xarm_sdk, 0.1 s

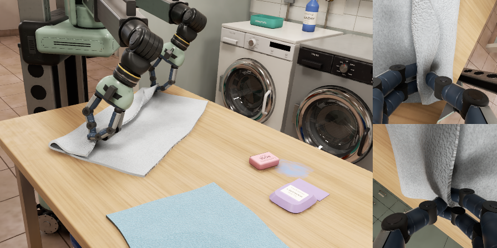R 239 -826 53, -51 -17 -84, 85 -23 -47, 0, tips 0 6 141, 12 18 146, -12 8 144. L 324 -429 49, -51 -16 -85, -85 23 47, 2, tips 0 -4 143, 12 -24 146, -12 -23 146. Camera 508 -1603 452, -5 91 -42, 100 8 5
right.set_servo_cartesian([238.9, -825.9, 53.4, -151.1, 15.5, 83.1])
right.set_gripper_position(0)
right.move_thumb(0.0, 6.4, 140.7)
right.move_index(11.5, 18.2, 146.2)
right.move_middle(-11.5, 8.1, 144.0)
left.set_servo_cartesian([323.7, -429.1, 49.4, 150.9, -14.6, -97.2])
left.set_gripper_position(16)
left.move_thumb(0.0, -3.9, 142.7)
left.move_index(11.5, -24.1, 145.6)
left.move_middle(-11.5, -22.6, 145.8)

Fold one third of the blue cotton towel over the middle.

right.set_servo_cartesian([253.0, -829.3, 45.3, -148.3, 19.1, 85.9])
right.move_thumb(0.0, 16.8, 134.2)
right.move_index(11.5, 2.7, 140.0)
right.move_middle(-11.5, 0.4, 140.8)
left.set_servo_cartesian([326.6, -430.1, 46.4, 150.9, -15.7, -96.7])
left.set_gripper_position(0)
left.move_thumb(0.0, -18.9, 133.3)
left.move_index(11.5, -10.6, 141.6)
left.move_middle(-11.5, -8.0, 141.0)
